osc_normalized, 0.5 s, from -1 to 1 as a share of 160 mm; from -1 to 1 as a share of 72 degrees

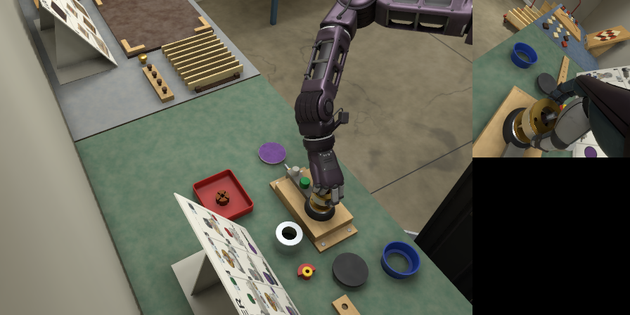R 449 -186 113, 2 -1 -100, 16 99 -1, 47, tips 13 5 104, 20 65 105, 6 64 105, -9 36 47, -18 35 43. Base. Camera 871 156 861, -31 -55 -78, -87 49 0

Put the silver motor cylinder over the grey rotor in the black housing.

[-0.003, -0.001, -0.049, 0.000, 0.000, 0.000, 0.20, 0.000, 0.000, 0.000, 0.000, 0.000, 0.000, 0.000, 0.000, 0.000, 0.000, 0.000, 0.000, 0.000, 0.000, 0.000, 0.000, 0.000, 0.000]
